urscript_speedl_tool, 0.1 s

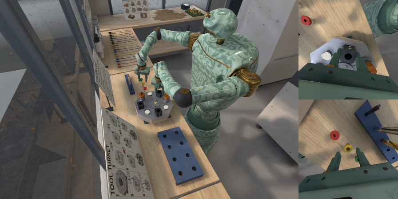R -72 751 929, -1 100 0, -98 -1 21, 47. L 55 720 746, 0 100 1, 88 1 -47, 42. Base. Camera 1621, -2 73 69, 100 3 0

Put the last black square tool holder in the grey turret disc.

speedl(in_tool([0.003, -0.004, 0.007, 0.00, 0.00, 0.06]), a=5) # right
rq_move(145) # right
speedl(in_tool([0.000, 0.000, 0.000, 0.00, 0.00, 0.00]), a=5) # left
rq_move(182) # left
set_base([0.000, 0.000, 0.00])
